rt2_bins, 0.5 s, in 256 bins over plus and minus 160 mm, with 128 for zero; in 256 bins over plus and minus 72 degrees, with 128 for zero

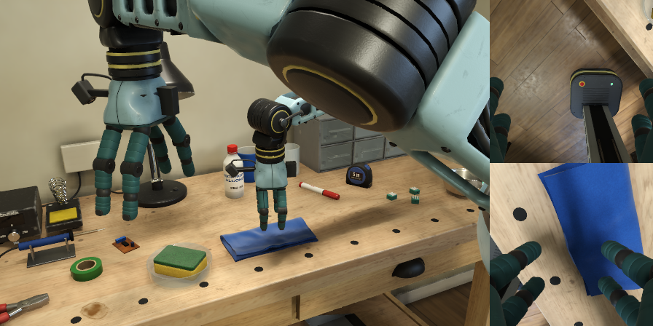R 499 -164 91, 2 -5 -100, 42 -91 6, 50, tips 19 -33 131, 19 33 131, -19 33 131, -19 -33 131. L 527 210 315, 0 0 -100, 0 -100 0, 112, tips 19 66 131, 19 -66 131, -19 -66 131, -19 66 131. Camera 225 620 524, 36 -86 -35, -93 -38 -3

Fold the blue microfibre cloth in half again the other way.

0 159 131 130 126 128 69 139 128 128 128 128 128 128 128 128 128 128 128 128 128 128 128 128 128 128 0 128 128 128 128 128 128 128 128 128 128 128 128
